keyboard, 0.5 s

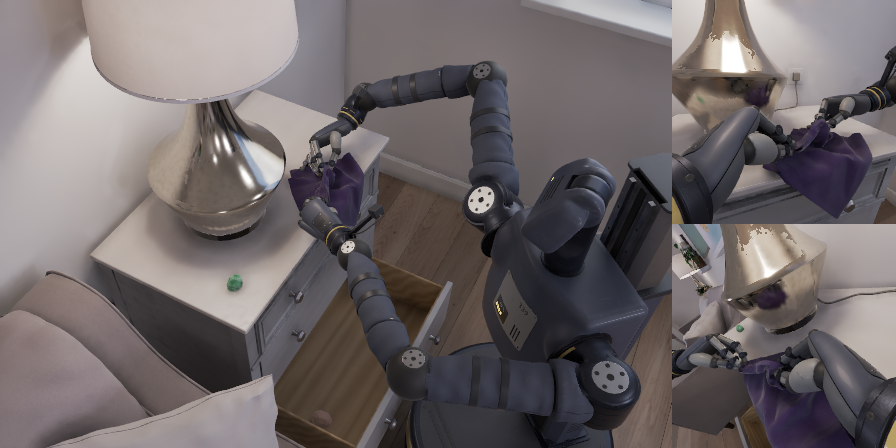R -15 1217 1247, 3 50 -87, -100 0 -3, 0, tips 18 43 123, 26 52 126, 5 45 123, -15 60 121, -33 106 101. L -24 1218 1130, 1 61 79, 80 47 -38, 0, tips 14 -42 126, 25 -48 125, 6 -52 127, -10 -43 56, -22 -42 51. Camera 2007, 1 75 66, 100 -1 0

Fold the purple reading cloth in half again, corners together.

R> a3 r4 L> d1 r1
